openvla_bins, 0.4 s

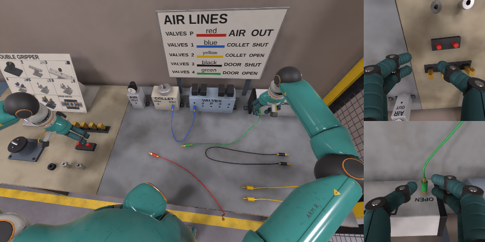R 351 -43 756, 9 39 92, -99 -4 11, 21, tips 0 -20 145, 12 19 146, -12 19 146. L -408 64 678, 11 45 88, -95 -20 22, 40, tips 0 29 145, 12 -28 147, -12 -28 146. Base. Camera 732, -8 -53 -85

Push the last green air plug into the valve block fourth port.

124 146 109 126 121 115 43 128 128 128 128 128 128 128 128 128 128 128 128 128 128 128 80 128 128 128 128 128 128 128 128 128 128 128 128
